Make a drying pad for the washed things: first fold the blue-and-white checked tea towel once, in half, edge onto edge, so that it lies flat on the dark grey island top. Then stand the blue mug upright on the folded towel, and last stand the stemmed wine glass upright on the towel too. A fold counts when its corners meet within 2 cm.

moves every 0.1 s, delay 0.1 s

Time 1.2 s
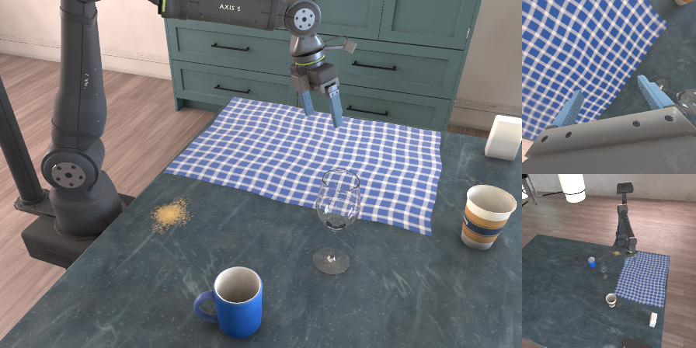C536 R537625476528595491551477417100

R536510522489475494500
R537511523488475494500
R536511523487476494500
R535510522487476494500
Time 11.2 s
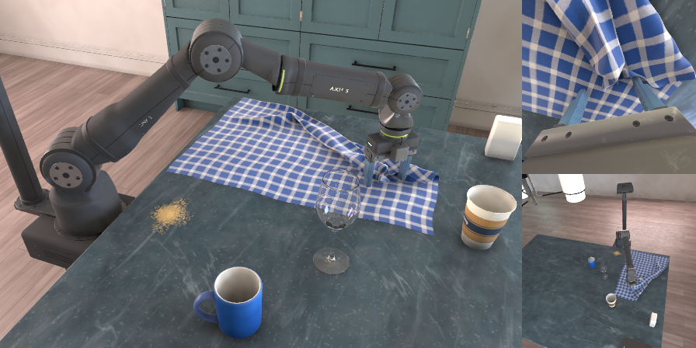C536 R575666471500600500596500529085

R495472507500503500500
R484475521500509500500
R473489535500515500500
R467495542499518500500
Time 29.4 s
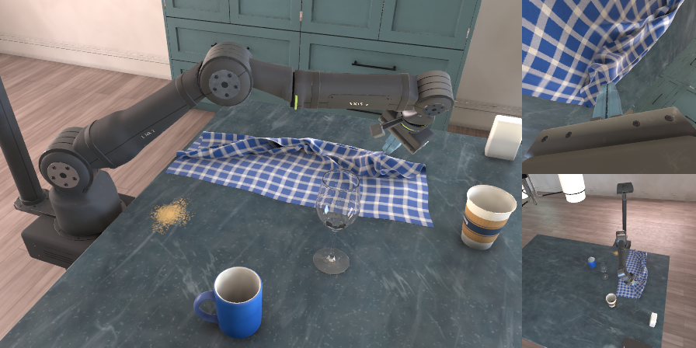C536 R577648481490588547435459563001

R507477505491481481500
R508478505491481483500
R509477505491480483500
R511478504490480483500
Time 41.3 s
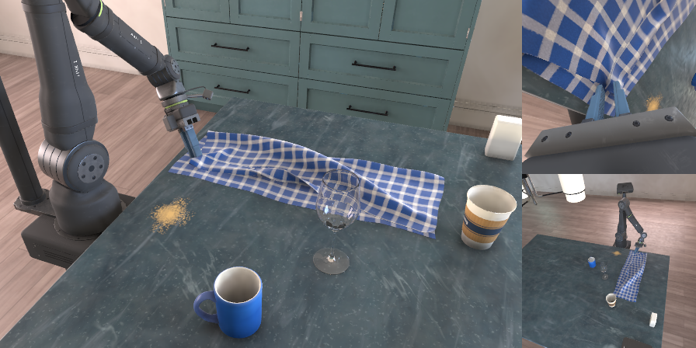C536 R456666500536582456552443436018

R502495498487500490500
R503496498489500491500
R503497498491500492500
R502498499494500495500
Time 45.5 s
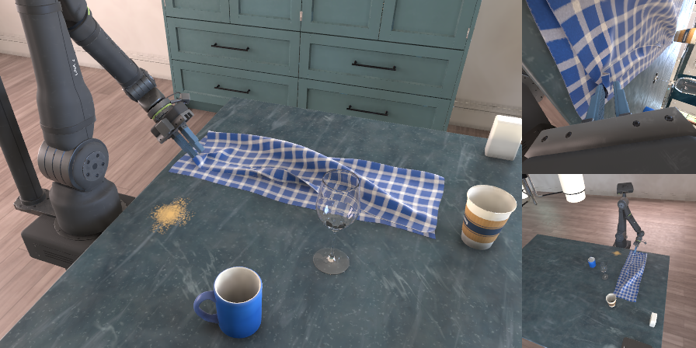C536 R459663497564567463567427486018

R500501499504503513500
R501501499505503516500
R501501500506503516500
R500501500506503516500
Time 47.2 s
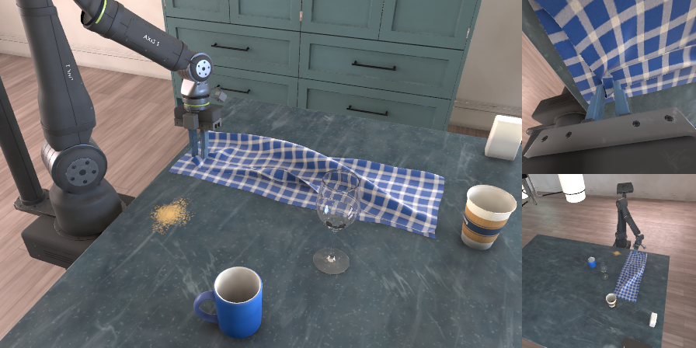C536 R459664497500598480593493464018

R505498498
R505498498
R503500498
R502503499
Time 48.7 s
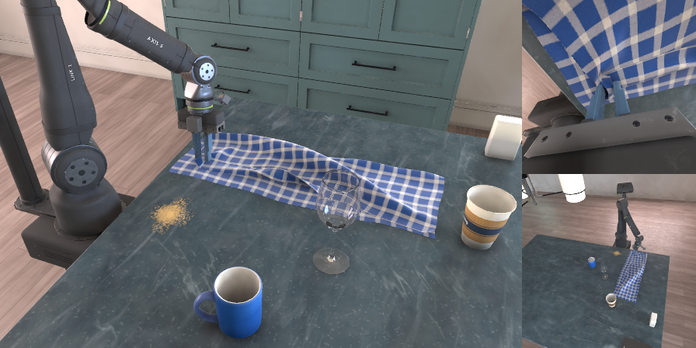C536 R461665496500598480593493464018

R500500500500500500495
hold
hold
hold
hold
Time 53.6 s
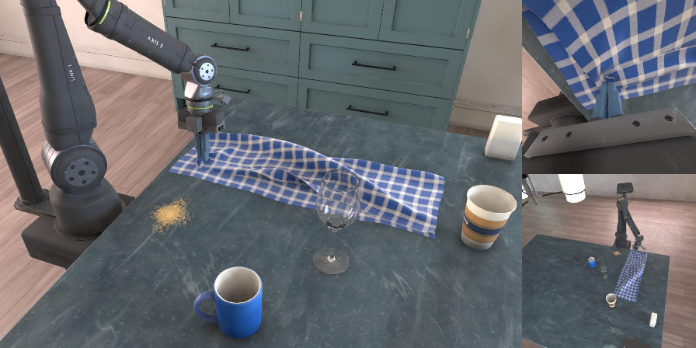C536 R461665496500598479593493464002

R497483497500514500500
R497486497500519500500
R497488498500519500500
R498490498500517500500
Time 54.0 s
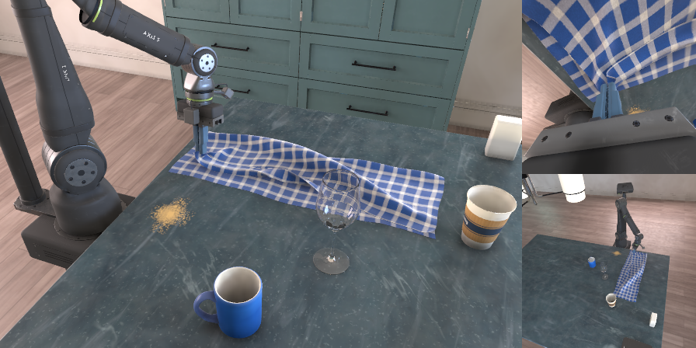C536 R460659495496598480584493447002

R498494499500510500500
hold
hold
hold
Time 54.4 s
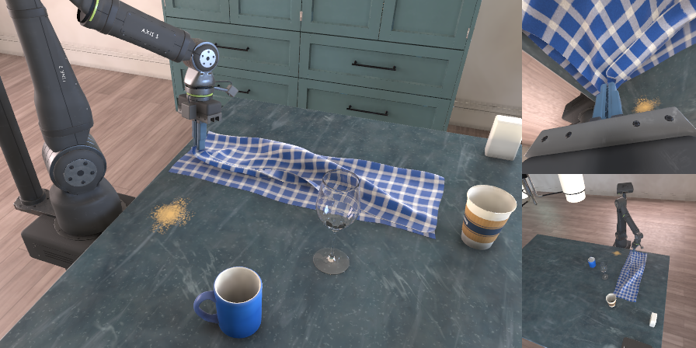C536 R460656494493598481575493434002

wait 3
R500496499499511498500
R500491499498522496500
R499489499498526494500
R499490499497526494500
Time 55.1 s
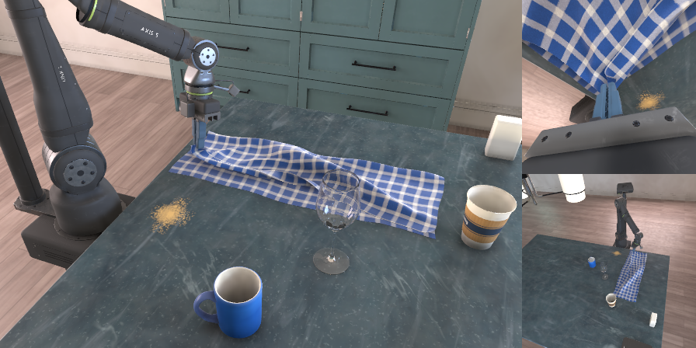C536 R460654494493598481563490423002

R498491499497526494500
R498492499498526493500
R497492499498526493500
R497493499498526493500
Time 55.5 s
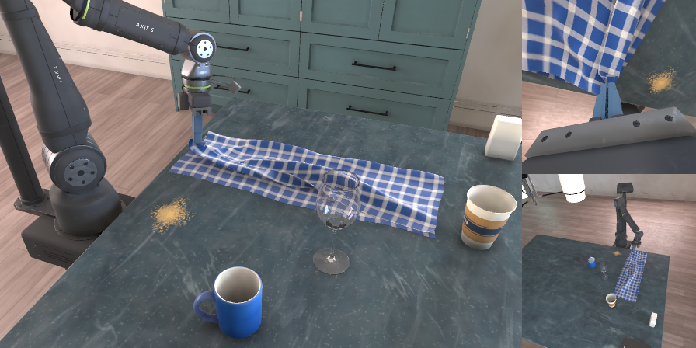C536 R459650493495598480528482406002

R497494500498526493500
R496494499499526492500
R496495499499525492500
R495495499498526491500
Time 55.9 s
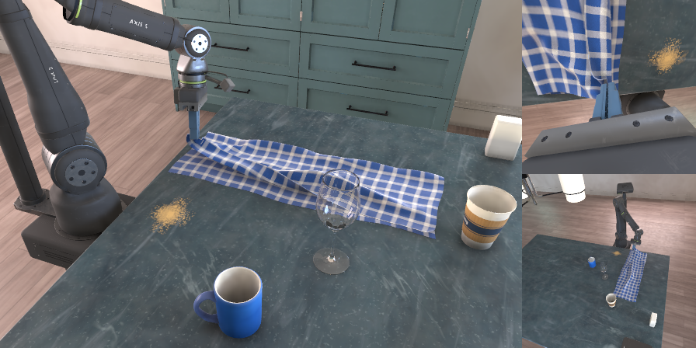C536 R457647493497598479487479403002

R496496500498526491500
R496496500499525490500
R496497500500525490500
R495498499500525490500
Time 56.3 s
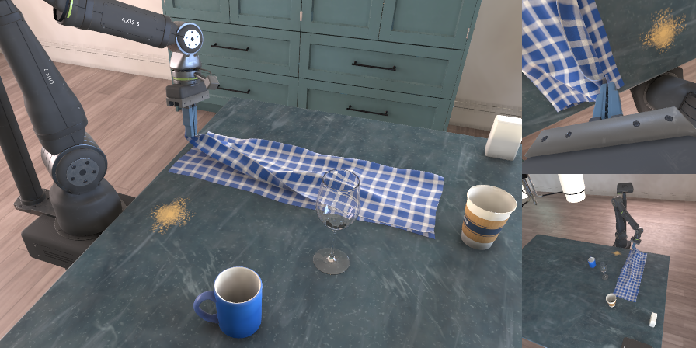C536 R456645493503597477449481416002

R495500499500525489500
R495501499500525489500
R495503499500525489500
R495504500500525489500
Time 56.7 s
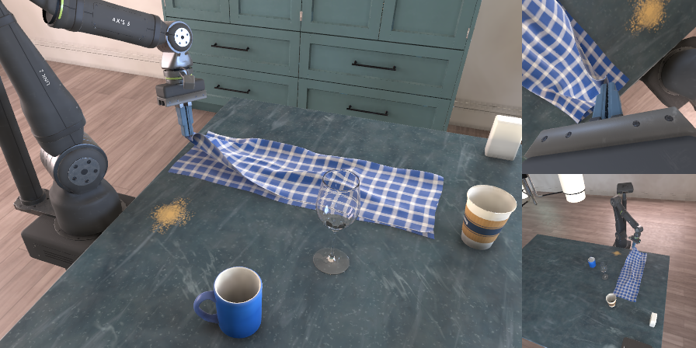C536 R453645493509596475419492442002

R495507500501524488500
R495509499501524487500
R494513498502524487500
R494516498502523487500
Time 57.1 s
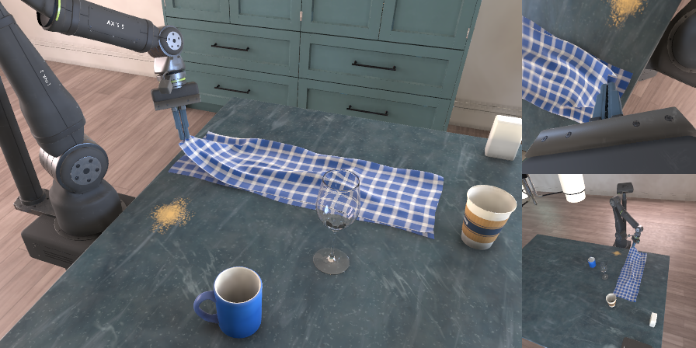C536 R451648492516594471404508475002

R493518498502520488500
R494518499502515490500
R496512499502509494500
R499504500
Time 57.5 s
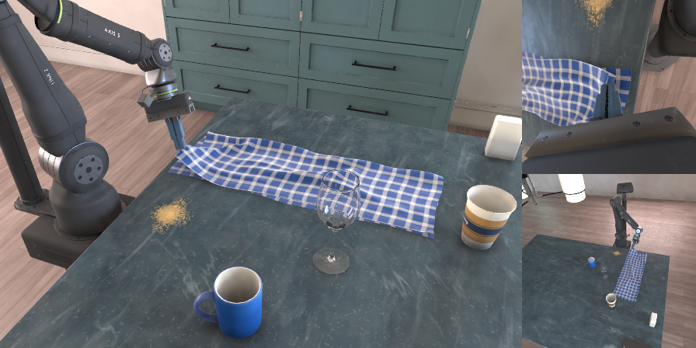C536 R449655492523592467403526504002

hold
hold
hold
R497504499
R494509499
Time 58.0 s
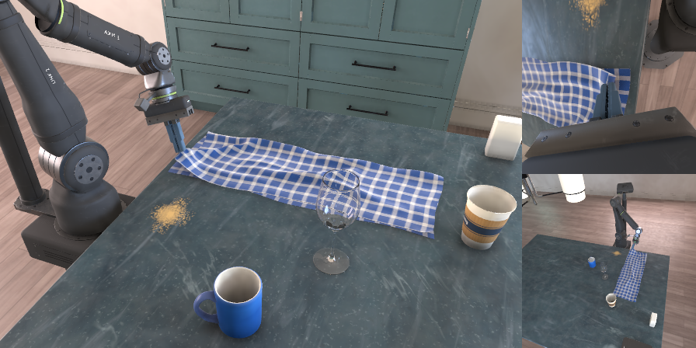C536 R448656492524592468404527507002

R494510499
R495510498
R495511498
R495511499
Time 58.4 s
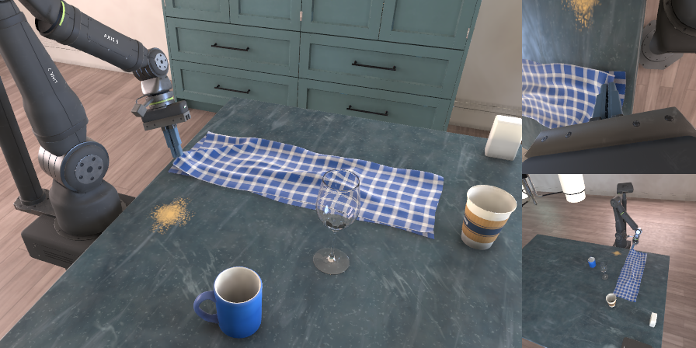C536 R446660491524592468404528507002

R496512499
R497510499
R498506499
hold
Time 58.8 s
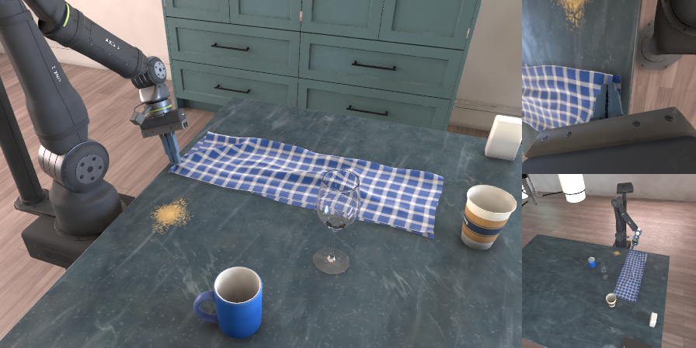C536 R444665491524592468404528507002

hold
hold
R500500500500500500516
hold
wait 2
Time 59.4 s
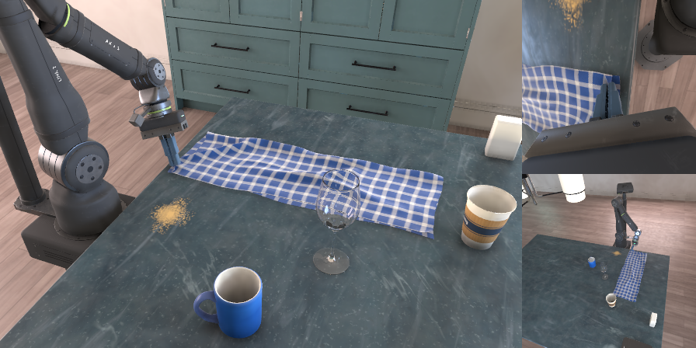C536 R444666490524592468404528507002

hold
hold
R500495501
R499485501
R500478500
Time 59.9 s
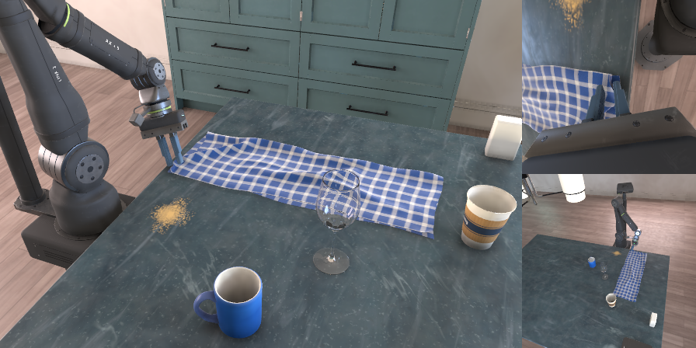C536 R444665491524592468404527507018

R503476499
R504481498
hold
R501498500
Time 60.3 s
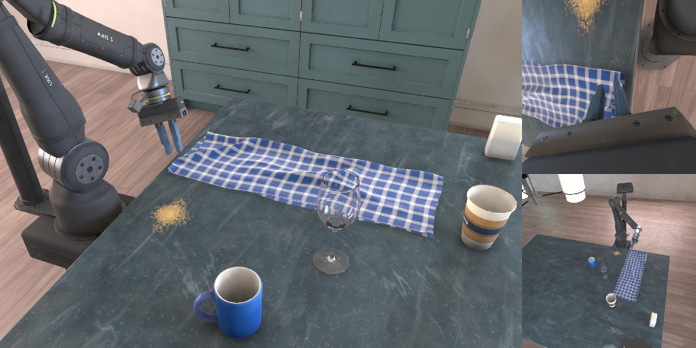C536 R445656490524592468404528507018

hold
hold
R501508496503501506500
R502515493507501511500
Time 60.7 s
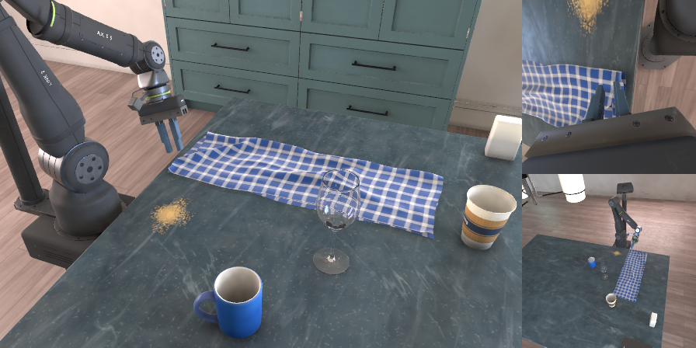C536 R445655490524592468404527507018

R502517492508501512500
R501516493508501511500
R498515496505501507500
R496514499
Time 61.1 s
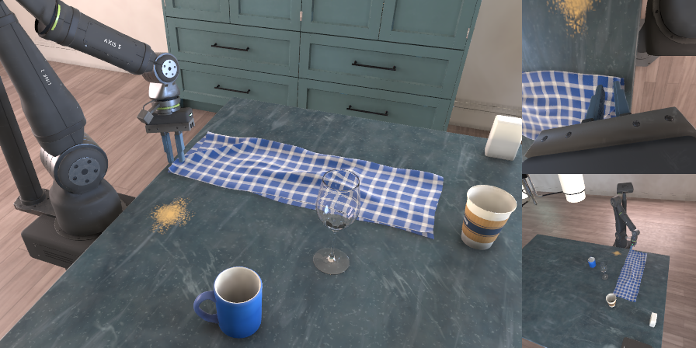C536 R446662487507597478401510510018

R495512500
R496509500
R497504501
R500499501
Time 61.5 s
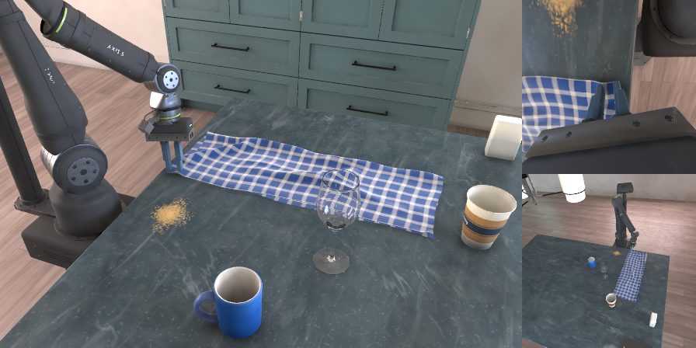C536 R444667487505598479401508511018

R503488498
R506476496
R508472494
R509476492
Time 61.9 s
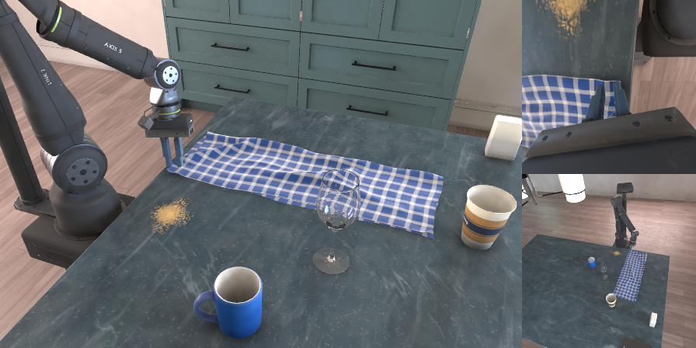C536 R445662486505598479401508511018

R506485494
hold
hold
hold
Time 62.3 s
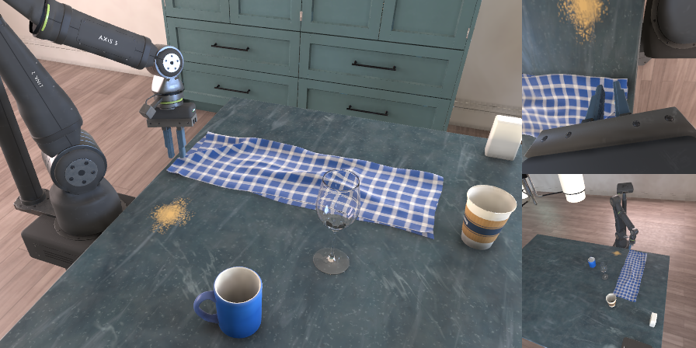C536 R447655484505598479401508511018

R511489505501501500540
R523479507501503500540
R529476492502506500540
R528480473503509499540
R524485460503509499540
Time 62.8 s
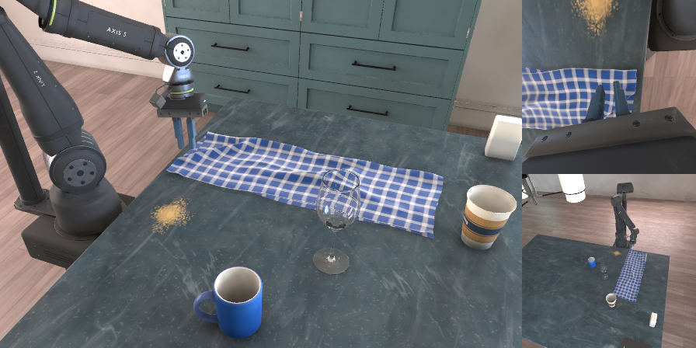C536 R455648483504598481402507516024

R519491454502508500540
R516494449502509500540
R515495450502508499525
R515496449501508499500
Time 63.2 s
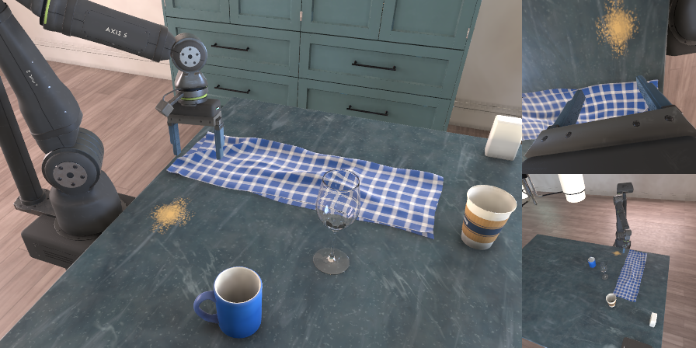C536 R464643464502599485405507529104

R515496448501508500500
R515496448502509500500
R515496449502508499500
R515496448501508499500
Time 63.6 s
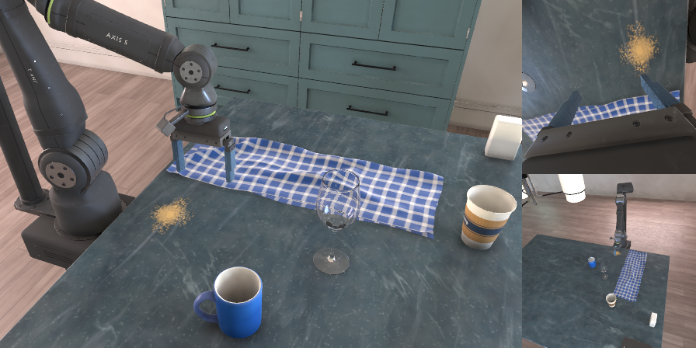C536 R470641442501599489409506541110

R515496449501508500500
R515496448502509500500
R515496448502509500500
R516496448502508500500
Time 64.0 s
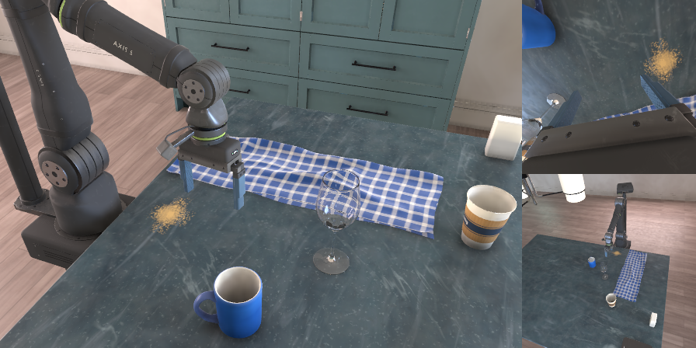C536 R477639420501600493415504552110

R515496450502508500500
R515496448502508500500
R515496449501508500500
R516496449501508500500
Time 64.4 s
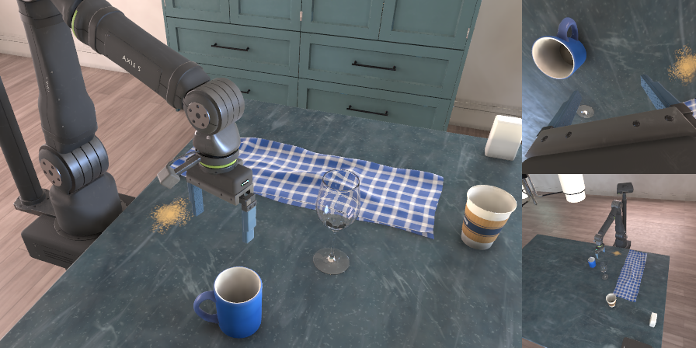C536 R483637398500600497422502563110

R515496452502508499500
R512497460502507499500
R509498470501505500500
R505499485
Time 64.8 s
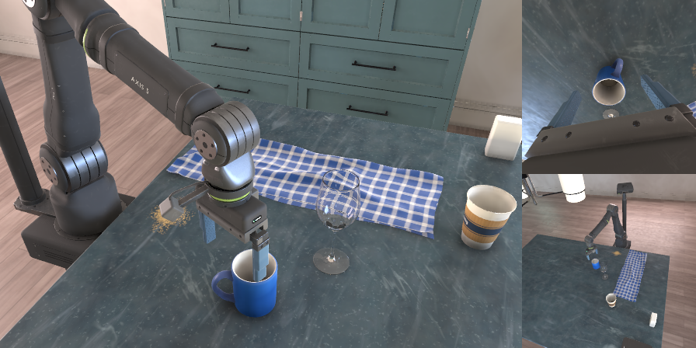C536 R489636377500600500430500571110

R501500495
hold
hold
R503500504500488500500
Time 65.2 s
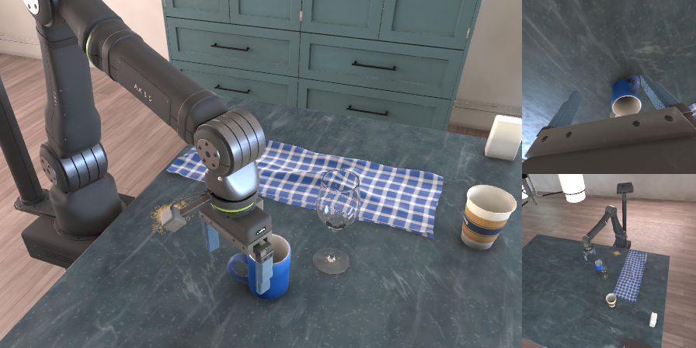C536 R490635373500600500431500573110

R505501507500476500500
R506501509500468500500
R506501510500464500500
R506501511500462500500
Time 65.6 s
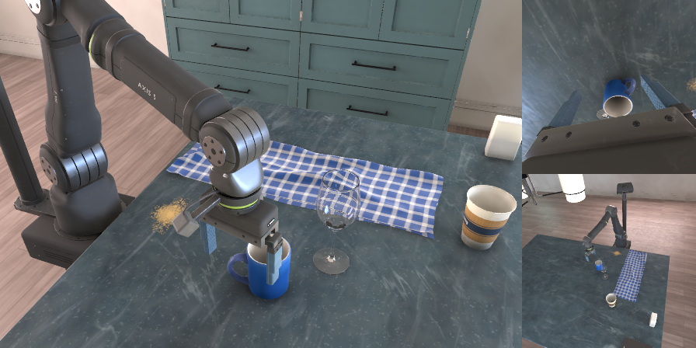C536 R492636376500600500412500548110

R506501511500461500500
R507501511500461500500
R506501510501462500500
R506501511501461500500
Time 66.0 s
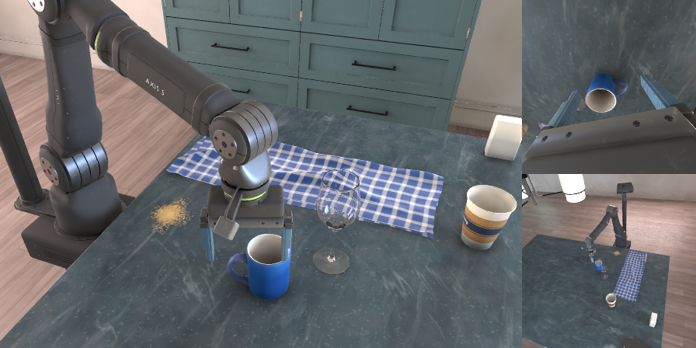C536 R494636380500600499400500492110

R507501511500462500500
R507501510500462500500
R506501510500461500500
R506501511500462500500
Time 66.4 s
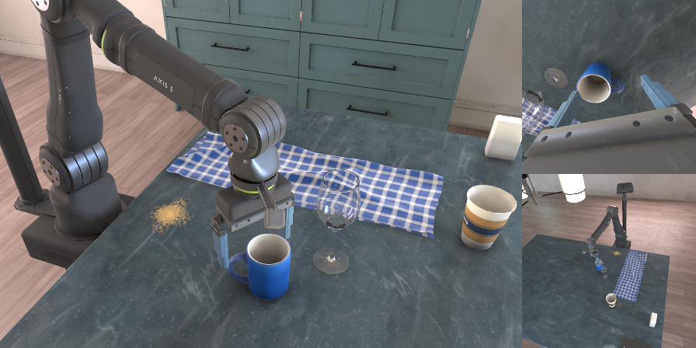C536 R497637385500600500421500438110

R507500511500462500500
R507501511500461500500
R506501510500463500500
R505501508501470500500
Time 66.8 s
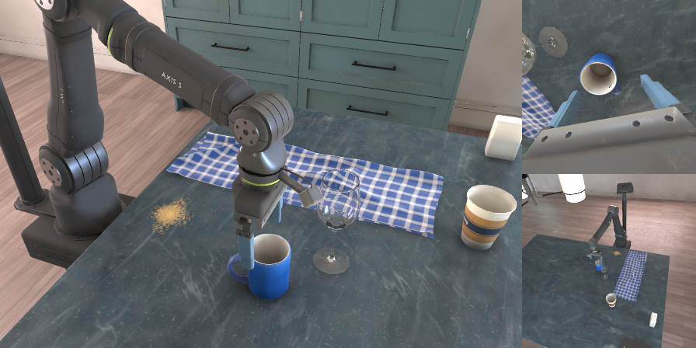C536 R500637390500600499468499405110

R504500506501477500500
R502500503500487500500
R501500501
hold
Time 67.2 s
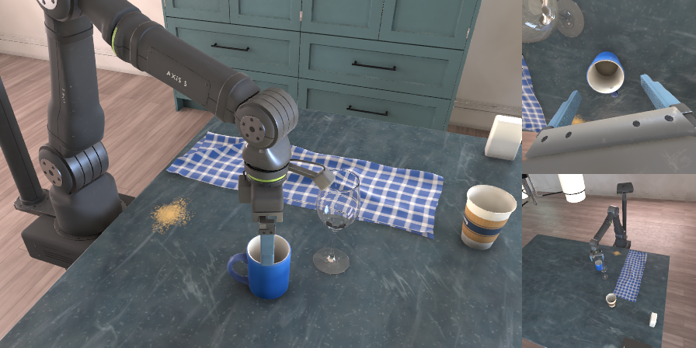C536 R502637392500600500502500400110

R500500500
R500501500500500500500
R502509502500496500500
R503518504500493500500
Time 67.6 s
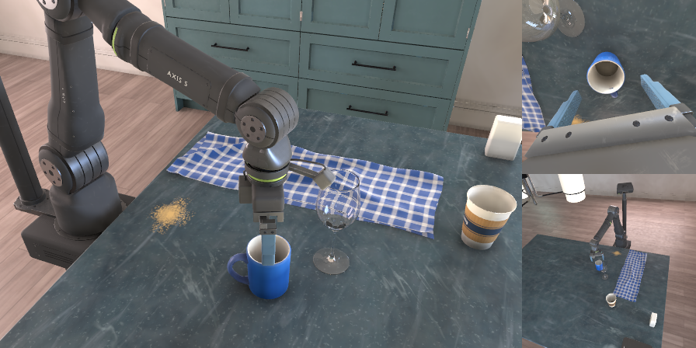C536 R502638393500600500504500400110

R503526503500494500500
R501531502500497500500
R501532501
R500530500
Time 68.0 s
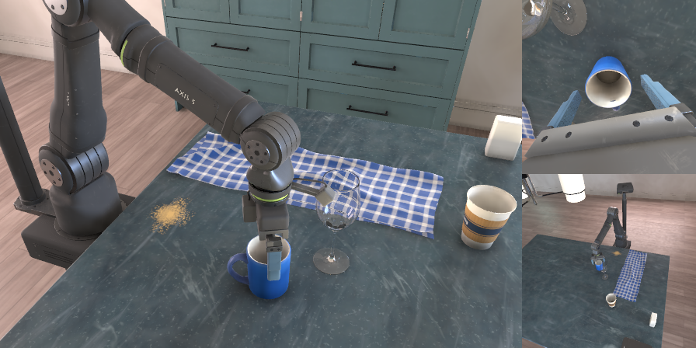C536 R503650394500600500511500401110

R500523500
R500517500
R500508500
hold
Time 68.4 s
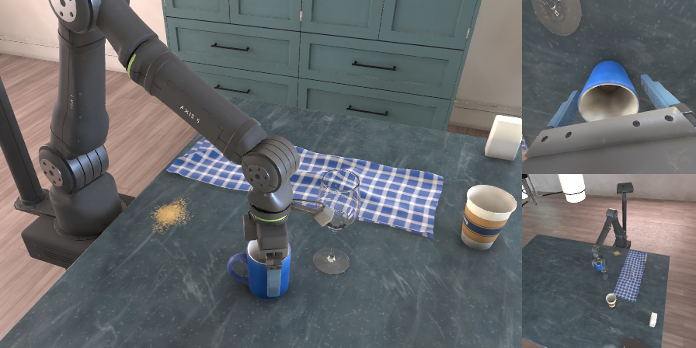C536 R503659394500600500511500401110

hold
R500500500500500500460
hold
hold
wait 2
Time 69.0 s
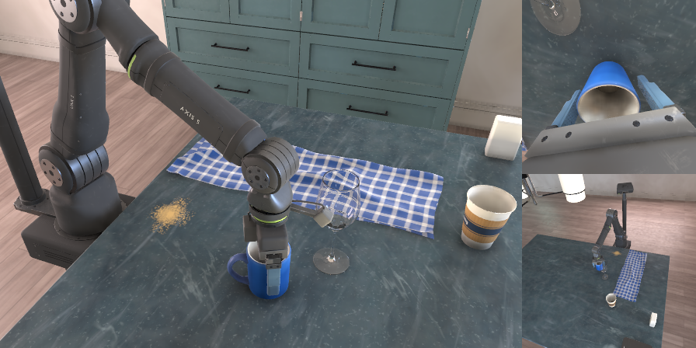C536 R503659394500600500511500401089

hold
R500499500
R500493500
R500487500500500500490
R500486500
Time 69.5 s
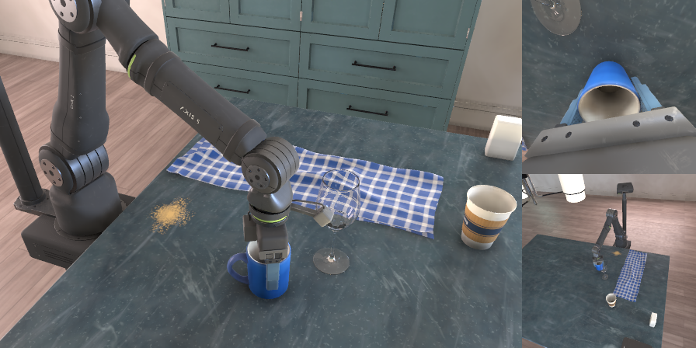C536 R503658394500600500511500401078

R500488500
R500492500
hold
hold
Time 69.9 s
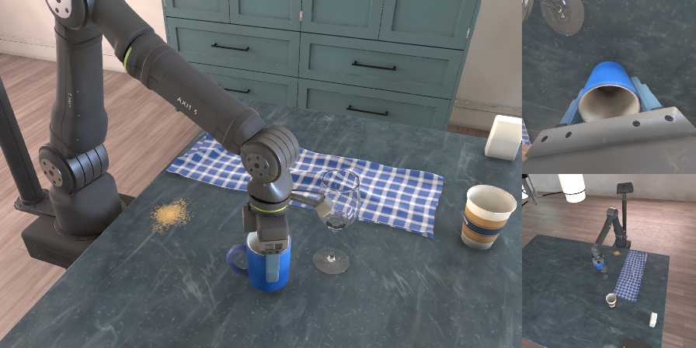C536 R503653394500600500511500401078

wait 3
R500483500
R500465500
R500452500
R500449500
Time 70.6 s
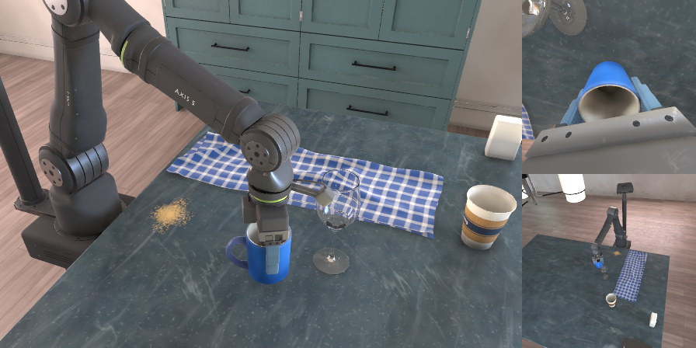C536 R503646394500600500511500401078

R500444503
R499447507
R497453518
R495459530
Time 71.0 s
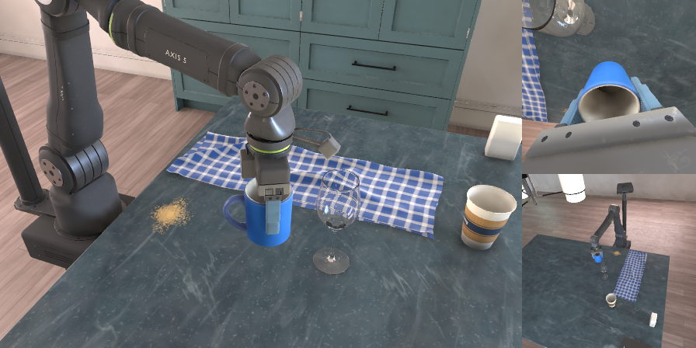C536 R503623395500600500511500401078

R493472542
R491482550
R490492552
R490498554
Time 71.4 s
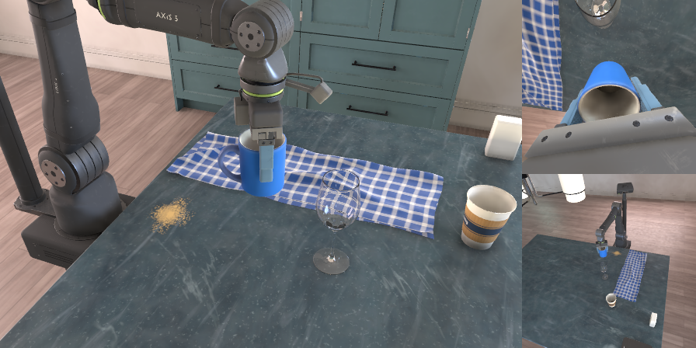C536 R500610412500600499511499401078

R490500554
R490500554
R490500553
R491500555
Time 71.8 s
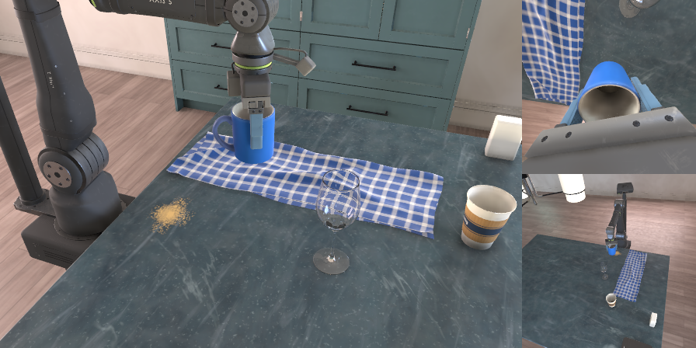C536 R496610435500600499511499401078

R491500553
R491500553
R490500554
R491501554
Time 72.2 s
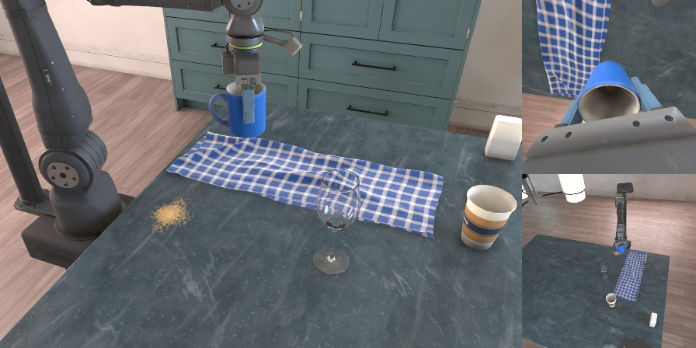C536 R492610459500600499511499401078

R490505555
R491512552
R492523545
R494535535
